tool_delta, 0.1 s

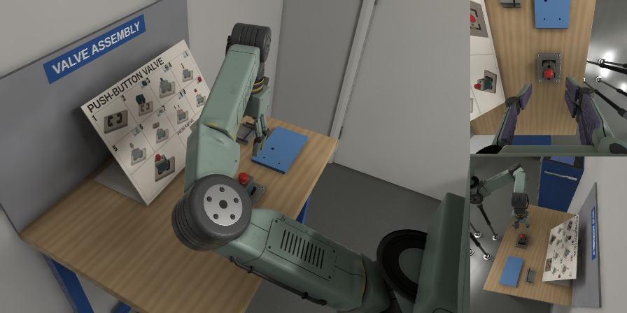R 39 567 690, 0 100 0, 87 0 -49, 60. Base. Camera 1628, 2 67 74, 100 -3 0

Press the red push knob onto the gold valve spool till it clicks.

done
